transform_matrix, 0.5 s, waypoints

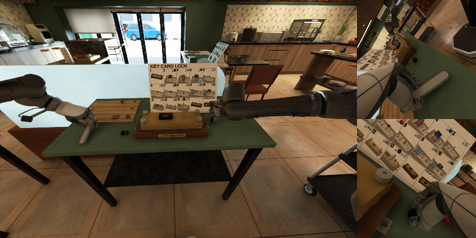R 677 -238 20, 1 0 -100, 100 -1 1, 16, tips 15 31 135, 26 65 136, 7 60 136, -11 43 71. L 625 426 39, 28 -1 -96, 1 100 -1, 19, tips 15 -31 134, 26 -66 135, 7 -67 135, -11 -44 70. Base. Camera 141 -4 442, 79 -4 -62, -6 -100 0
right matrix: 0.007 1.000 0.005 0.677 1.000 -0.007 0.000 -0.238 0.000 0.005 -1.000 0.020; gripper: 0.016; thumb: 0.015 0.031 0.135; index: 0.026 0.065 0.136; middle: 0.007 0.060 0.136; ring: -0.011 0.043 0.071
left matrix: -0.961 0.012 0.275 0.625 0.009 1.000 -0.013 0.426 -0.275 -0.010 -0.961 0.039; gripper: 0.019; thumb: 0.015 -0.031 0.134; index: 0.026 -0.066 0.135; middle: 0.007 -0.067 0.135; ring: -0.011 -0.044 0.070
base: 0.000 0.000 0.000

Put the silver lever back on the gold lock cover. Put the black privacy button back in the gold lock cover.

right matrix: 0.009 1.000 0.000 0.677 1.000 -0.009 -0.003 -0.239 -0.003 0.000 -1.000 0.019; gripper: 0.000; thumb: 0.017 0.050 0.129; index: 0.024 0.054 0.132; middle: 0.006 0.054 0.132; ring: -0.011 0.044 0.067
left matrix: -0.961 0.012 0.277 0.625 0.012 1.000 -0.003 0.426 -0.277 0.000 -0.961 0.039; gripper: 0.004; thumb: 0.017 -0.053 0.127; index: 0.024 -0.054 0.131; middle: 0.006 -0.058 0.131; ring: -0.011 -0.044 0.065
